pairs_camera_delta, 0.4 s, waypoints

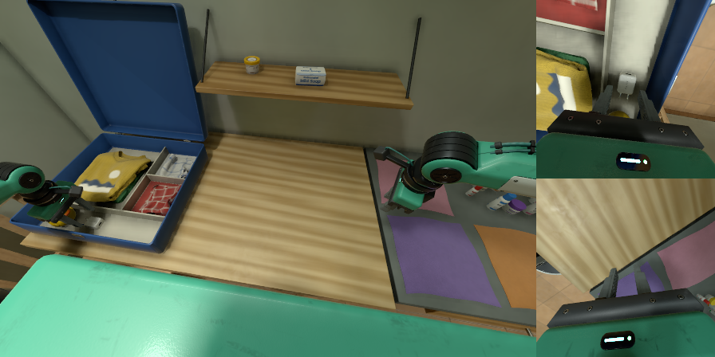R 322 63 533, 3 47 88, 51 -76 40, 30. L -599 121 640, 1 59 81, -14 80 -58, 48. Base. Head 9 52. Camera 648, 0 -62 -78

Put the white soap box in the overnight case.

R: position x=+0 y=+0 z=+0 rotation rx=+0.0 ry=-0.1 rz=+0.1 | L: position x=+21 y=-45 z=-44 rotation rx=+0.8 ry=-0.6 rz=-1.6 | base forward=+0 left=+0 turn_left=+0.0 | head pan=-0.2 tilt=+0.0
